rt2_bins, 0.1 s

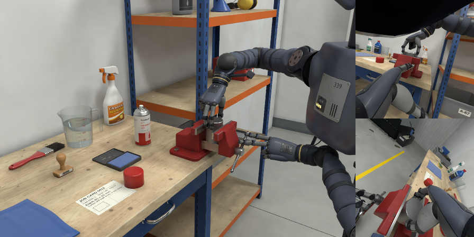R 387 -245 1033, 0 0 -100, 71 70 0, 53, tips 15 13 124, 24 81 126, 7 81 125, -10 43 56, -22 42 51. L 210 -200 942, 16 -86 -49, -91 7 -42, 96, tips 15 12 123, 30 -137 104, -6 -154 101, -9 -33 67, -20 -34 63. Camera 692 804 1458, -15 -92 -35, -99 17 -1

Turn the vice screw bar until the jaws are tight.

0 128 128 128 128 128 128 153 128 128 128 128 128 128 128 128 128 128 128 128 128 128 128 127 127 127 128 128 128 0 128 128 128 128 128 128 128 128 128 128 128 128 128 128 128
